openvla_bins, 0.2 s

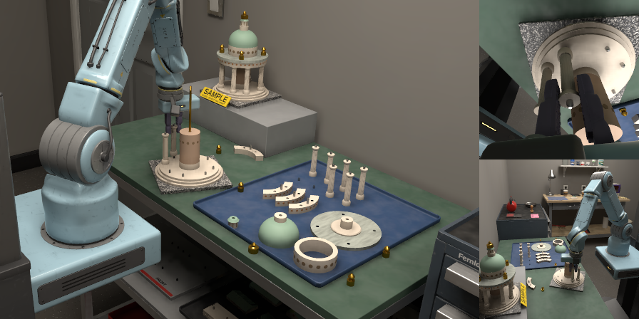R -187 -83 1631, -4 91 41, 90 -15 42, 17. Camera 729, 5 -91 -42

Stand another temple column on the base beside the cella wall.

128 131 129 128 128 128 1
